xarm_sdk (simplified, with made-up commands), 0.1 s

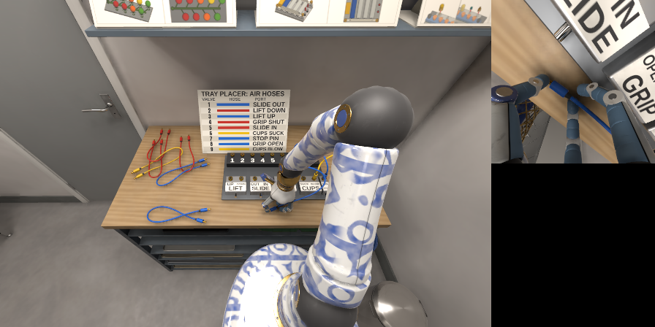R 395 20 16, -1 3 -100, 34 -94 -4, 36, tips 0 -47 146, 13 8 147, -13 7 147. Base. Head 0 50. Camera 17 151 734, 64 0 -77, 0 -100 0
arm.set_servo_cartesian([395.4, 19.6, 16.2, -177.9, 0.0, 19.7])
arm.set_gripper_position(215)
arm.move_thumb(0.0, -47.2, 146.5)
arm.move_index(13.3, 7.6, 147.0)
arm.move_middle(-13.4, 7.4, 147.1)
base.move(0.0, 0.0, 0.0)
head.move(0.0, 50.0)

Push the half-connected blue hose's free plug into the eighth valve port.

arm.set_servo_cartesian([395.4, 19.3, 15.4, -178.2, 0.0, 19.7])
arm.set_gripper_position(185)
arm.move_thumb(0.0, -46.1, 145.2)
arm.move_index(10.3, 5.6, 147.0)
arm.move_middle(-10.4, 5.4, 147.1)
base.move(-0.1, 0.2, 0.0)
